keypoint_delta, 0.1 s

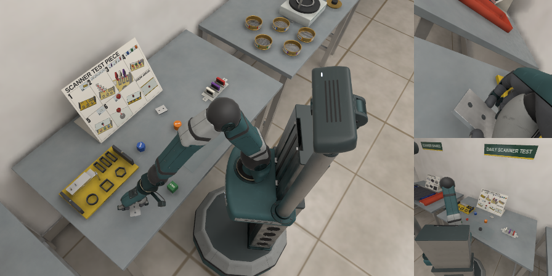R -227 1235 447, 0 100 0, -96 0 -27, 22, tips 16 21 106, 17 72 107, 6 45 63. Base. Camera 1301, 4 85 53, 100 -5 0

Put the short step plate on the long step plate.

R498499504486500496515500505t500504499i500496499m500500500 B500500500
